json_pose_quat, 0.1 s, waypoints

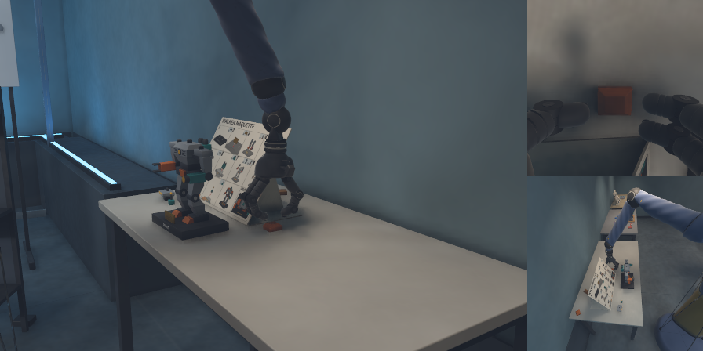R 192 -955 38, -3 3 -100, -56 82 4, 49, tips 0 -36 160, 15 35 161, -15 35 161. Base. Camera -1107 -1105 437, 97 13 -21, 13 -99 0
{"arm": {"position": [0.192, -0.955, 0.038], "rotation": [0.009, 0.296, -0.955, -0.019], "gripper": 0.049, "thumb": [0.000, -0.036, 0.160], "index": [0.015, 0.035, 0.161], "middle": [-0.015, 0.035, 0.161]}, "base": [0.000, 0.000, 0.000]}

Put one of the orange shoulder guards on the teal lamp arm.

{"arm": {"position": [0.193, -0.954, 0.035], "rotation": [0.008, 0.313, -0.950, -0.019], "gripper": 0.050, "thumb": [0.000, -0.037, 0.160], "index": [0.015, 0.036, 0.161], "middle": [-0.015, 0.036, 0.161]}, "base": [-0.001, 0.000, 0.000]}
